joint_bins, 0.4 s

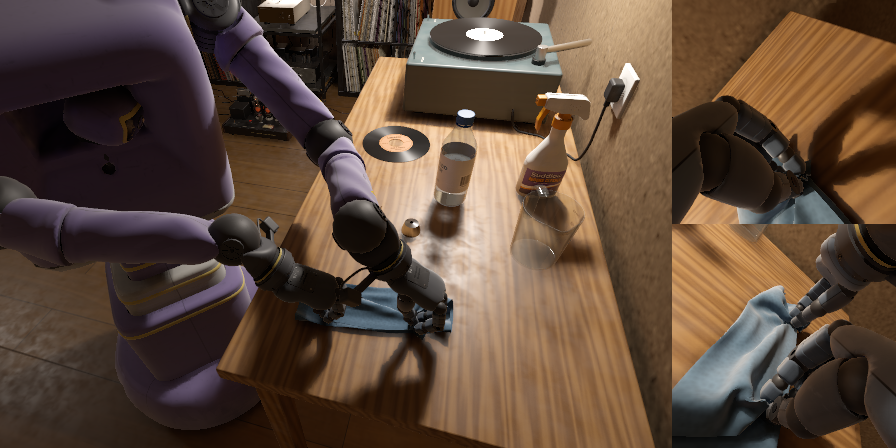R joints 80 -21 -96 45 -127 38 -145, 547 235 24, 6 11 -99, 68 72 12, 0, tips 15 33 106, 26 42 107, 7 42 107. L joints 50 26 -32 80 6 -91 62, 635 347 24, -5 3 -100, -71 -70 1, 0, tips 16 -34 106, 26 -46 106, 7 -46 106. Torso joints 256. Camera 883 89 566, -65 33 -69, 48 87 -4

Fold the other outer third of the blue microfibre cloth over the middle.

128 129 128 128 130 128 125 1 128 128 128 128 128 128 128 128 128 130 126 127 125 127 129 128 0 128 128 128 128 128 128 128 128 128 128
